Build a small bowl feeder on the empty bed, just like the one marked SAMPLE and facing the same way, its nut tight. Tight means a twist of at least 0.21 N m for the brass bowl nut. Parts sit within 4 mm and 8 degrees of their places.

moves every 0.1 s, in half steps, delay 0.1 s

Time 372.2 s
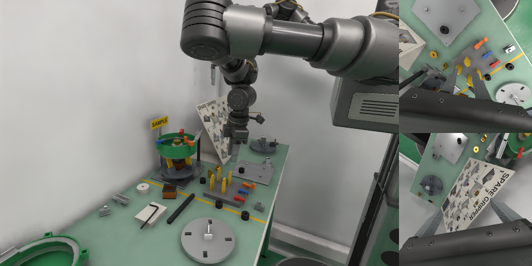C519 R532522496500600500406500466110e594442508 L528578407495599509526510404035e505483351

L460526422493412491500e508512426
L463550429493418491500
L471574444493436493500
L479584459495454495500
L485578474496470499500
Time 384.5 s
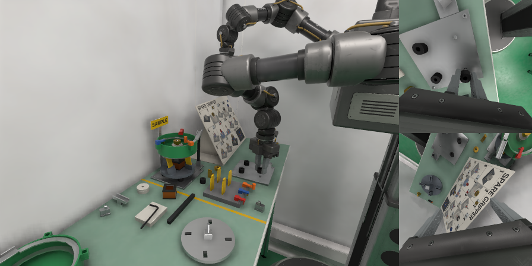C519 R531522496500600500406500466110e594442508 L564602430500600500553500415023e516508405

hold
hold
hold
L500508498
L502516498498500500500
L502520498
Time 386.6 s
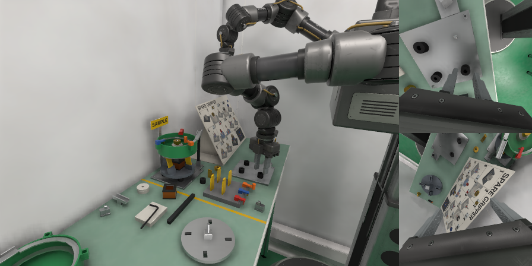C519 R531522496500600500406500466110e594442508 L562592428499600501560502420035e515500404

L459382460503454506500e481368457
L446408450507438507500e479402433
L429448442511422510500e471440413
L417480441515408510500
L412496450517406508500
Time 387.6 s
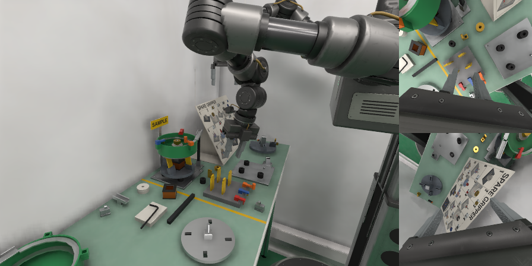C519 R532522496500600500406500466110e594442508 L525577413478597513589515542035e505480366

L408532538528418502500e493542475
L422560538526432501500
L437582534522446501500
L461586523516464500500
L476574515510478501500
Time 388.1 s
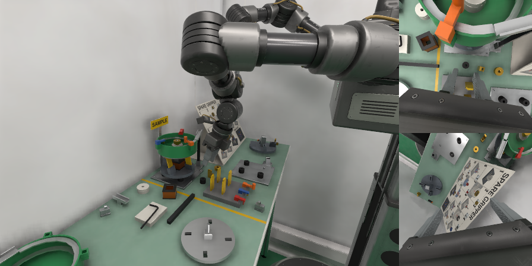C519 R531522496500600500406500466110e594442508 L507591420469594516553503585035e504495362

L487552510506488501500
L495534509504494501500
L497518506504496501500
L501508504
hold
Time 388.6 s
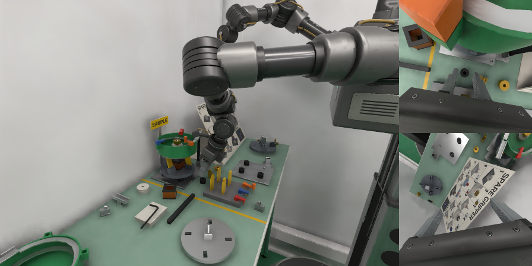C519 R531522496500600500406500466110e594442508 L505599422467593518547500588035e504502362

hold
hold
L500518500500500500505
L498534502
L498542500e505546491
L498534500500500500497e505540491
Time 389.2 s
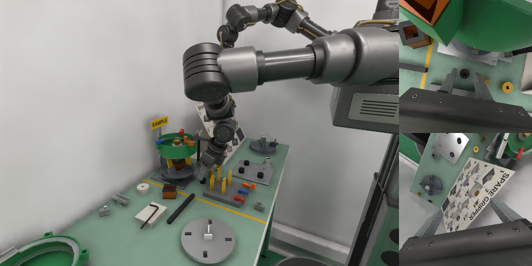C519 R531522496500600500406500466110e594442508 L505605422467593518547500588040e504507362

L500526498
L498516500
hold
hold
hold
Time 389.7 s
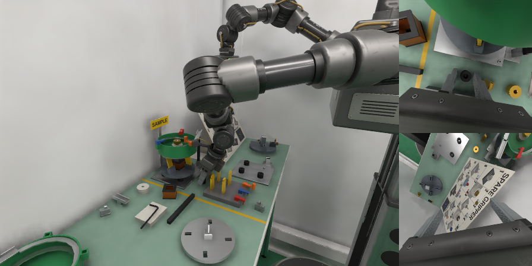C519 R531522496500600500406500466110e594442508 L505608422467593517547500588037e505511361

hold
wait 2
L502478500
L502456498
L500448500
L500456500500500502500
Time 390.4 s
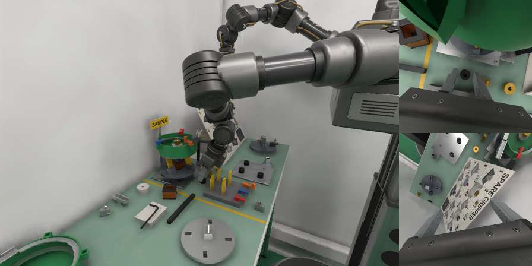C519 R531522496500600500406500466110e594442508 L505601422467593518547500588037e504506361

L500470502
L500478502
hold
hold
hold
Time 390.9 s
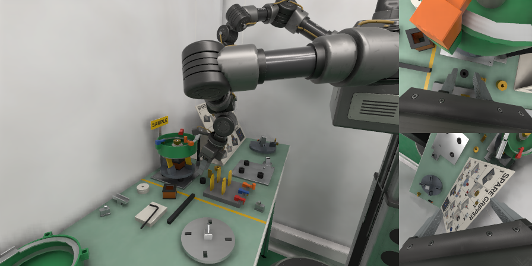C519 R531522496500600500406500466110e594442508 L505597422467593518547500588037e504503361

L502522500
L504542501e503528504
L504552499e502530502
L500544500
L498532500
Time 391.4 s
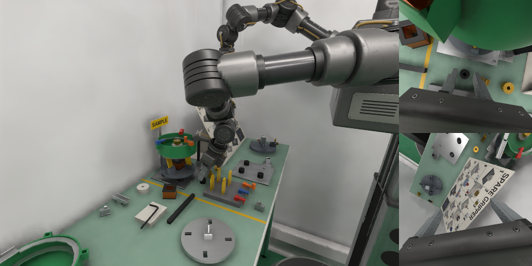C519 R531523496500600500406500466110e593442508 L505607422467593517547500588037e505509362

L500520500
hold
hold
hold
L498478500
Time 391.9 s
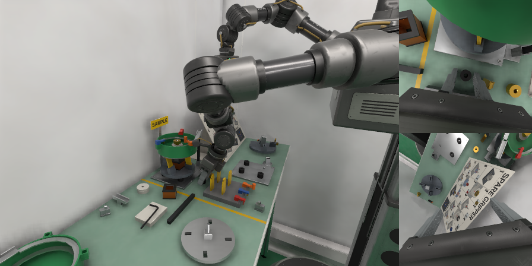C519 R531522496500600500406500466110e593442508 L505608422467593517547500588037e505511361

L498456500
L498446502
L500458500500500498500
L500470498
L500478498
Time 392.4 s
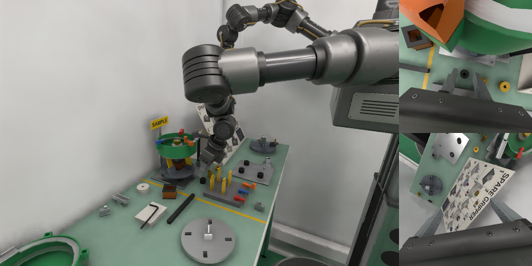C519 R532522496500600500406500466110e593442508 L505598422467593518547500588037e504504360

hold
hold
hold
L500520500
L500540500e503522506
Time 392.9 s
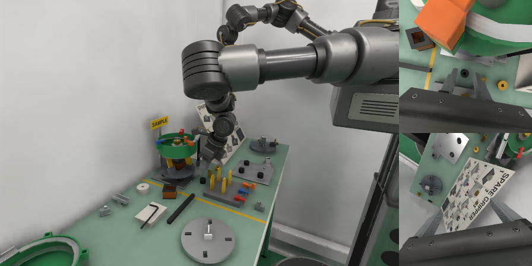C519 R532522496500600500406500466110e593442508 L505599422467593518547500588037e504504360

L502548500e503530504
L502540502e504528503
L502530500e504524501
L500522500
L500512500
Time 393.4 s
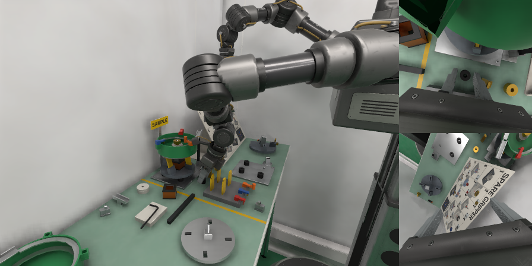C519 R531523496500600500406500466110e594442508 L505607422467593518547500588037e505510361

hold
hold
hold
L500478500
L502456500
L502446502
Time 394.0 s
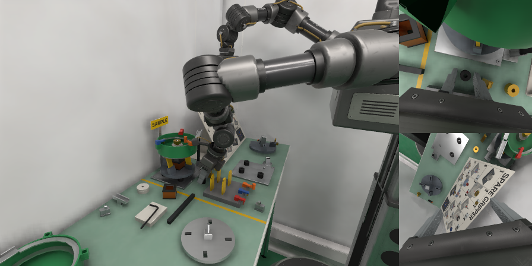C519 R531522496500600500406500466110e594442508 L505603422467593518547499588037e505508361

L502456500
L500468500
L498478500
hold
L500496500
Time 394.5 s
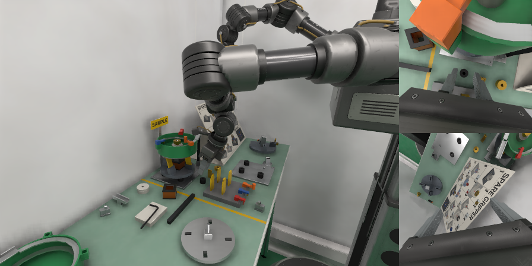C519 R531522496500600500406500466110e594442508 L505597422467593518547500588037e504503360

hold
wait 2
L500522500e503510506
L500542500500500502500
L500552500
L502544502
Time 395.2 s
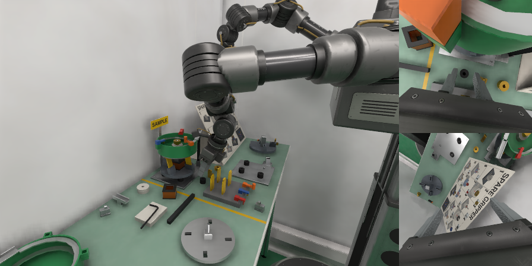C519 R532522496500600500406500466110e593442508 L505602422467593518547500588037e505507361

L502534502
L502522500
hold
L500502500
hold
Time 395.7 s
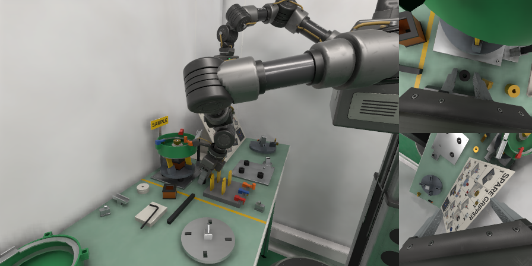C519 R531522496500600500406500466110e593442508 L505608422467593518547500588037e505511362

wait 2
L502480500
L502460498
L500450500
L500458498e496466501
L500470500
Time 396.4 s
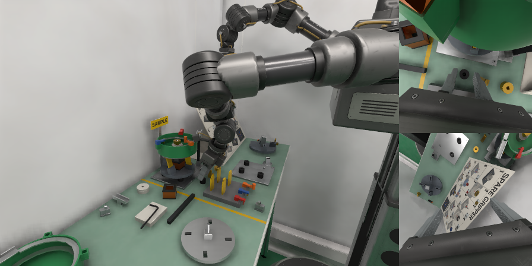C519 R531522496500600500406500466110e593442508 L505601422467593518547500588037e504506361

L500480500
L500490500
hold
hold
hold
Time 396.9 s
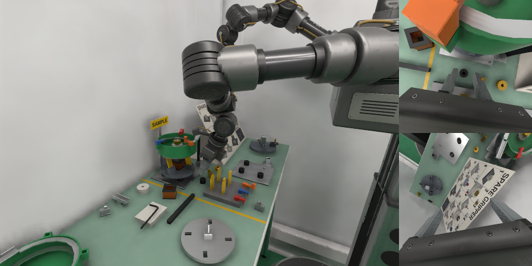C519 R531522496500600500406500466110e593442508 L505598422467593518547500588037e504503361

L498520500
L498540500
L498550498500500498500
L498542500
L500532498
L502520500
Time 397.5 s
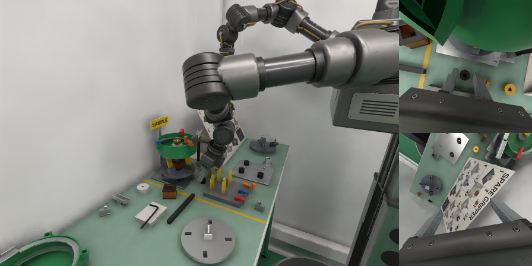C519 R531522496500600500406500466110e594442508 L504607422467593518547500588037e505511360

L502510500
hold
hold
hold
L500500498500500500463
hold
